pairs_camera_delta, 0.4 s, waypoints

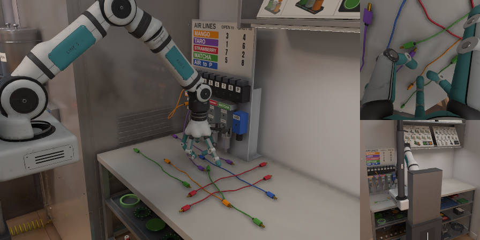R 69 137 1234, 0 95 32, -96 9 -27, 28, tips 0 -22 133, 113 -37 129, 13 18 133, -13 18 133, -113 -37 129. Base. Camera 594, 0 -95 -32

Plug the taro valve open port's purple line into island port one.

position x=-3 y=+14 z=+29 rotation rx=-0.1 ry=-0.8 rz=-0.2 grip=+4 thumb thumb_x=+0 thumb_y=-2 thumb_z=+0 index index_x=+1 index_y=+0 index_z=-1 middle middle_x=+1 middle_y=+1 middle_z=+0 ring ring_x=-1 ring_y=+1 ring_z=+0 little little_x=+0 little_y=+0 little_z=+0
